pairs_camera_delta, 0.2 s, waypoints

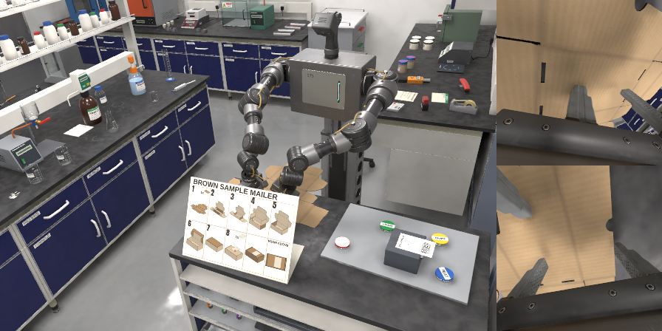R 22 153 1744, 11 82 56, -56 51 -65, 110. L 132 159 1751, -18 57 80, -78 -58 23, 0. Base. Camera 1995, -9 -84 -54

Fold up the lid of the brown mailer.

R: position x=+2 y=-9 z=-2 rotation rx=+0.6 ry=-0.3 rz=-0.5 | L: position x=+2 y=+11 z=+6 rotation rx=-0.3 ry=+0.2 rz=-0.7 | base forward=+0 left=+0 turn_left=+0.0
